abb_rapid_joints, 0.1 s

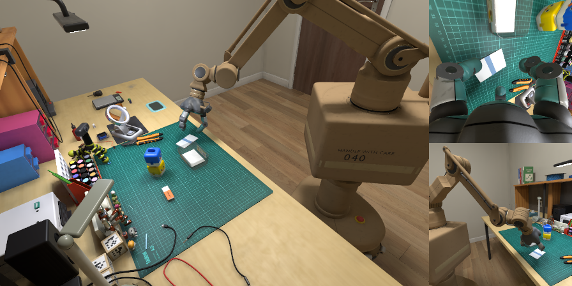R joints 91 61 139 32 77 -21, 126 -689 818, 51 -24 -83, 18 -91 37, 67, tips 0 -44 119, 38 22 120, -37 22 119. Torso joints 80. Camera 881 -394 1327, -77 -20 -60, -19 98 -7
MoveAbsJ [91.4,60.9,139.4,32.0,76.8,-21.4], vmax, fine, tool0;
g_MoveTo 66.6;
Set_thumb [0.0,-44.0,119.5];
Set_index [37.9,21.9,119.5];
Set_middle [-37.5,21.7,119.3];
Set_torso [80.0];

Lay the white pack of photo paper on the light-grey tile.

MoveAbsJ [92.6,62.9,141.4,33.3,75.5,-11.0], vmax, fine, tool0;
g_MoveTo 67.1;
Set_thumb [0.0,-44.2,119.5];
Set_index [38.4,21.7,119.6];
Set_middle [-37.7,21.9,119.4];
